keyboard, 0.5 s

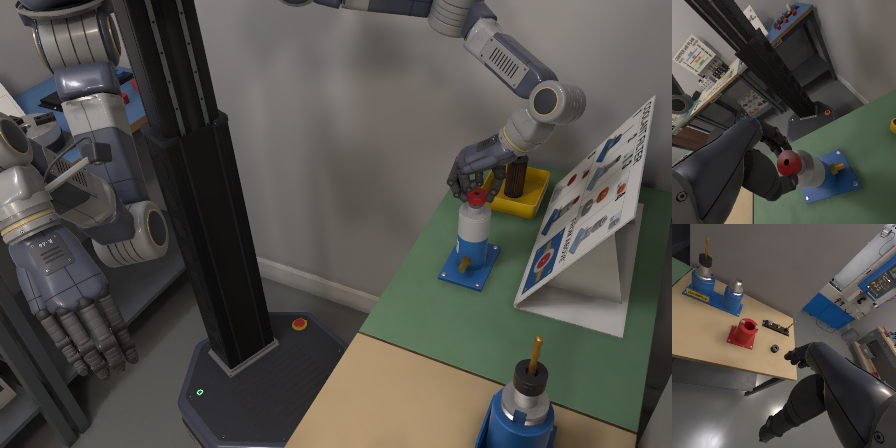R -312 508 456, 0 100 0, 65 0 -76, 96, tips 15 -12 123, 21 106 124, 4 106 125, -13 107 122, -28 104 102. L 217 657 881, 0 100 -1, 94 -1 -35, 30, tips 15 -22 124, 24 -68 126, 6 -66 125, -10 -43 56, -22 -42 51. Base. Camera 838, -5 63 78, 100 7 0

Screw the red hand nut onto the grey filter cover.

L> w1 e11 x15
